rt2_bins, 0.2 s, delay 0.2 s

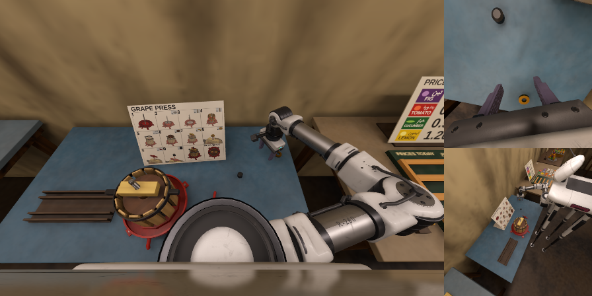R 656 -209 853, 0 0 -100, 88 47 0, 64. Base. Head 0 54. Camera 242 0 1466, 58 0 -81, 0 -100 0

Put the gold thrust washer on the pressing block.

0 138 105 113 128 128 129 108 128 128 128 128 128
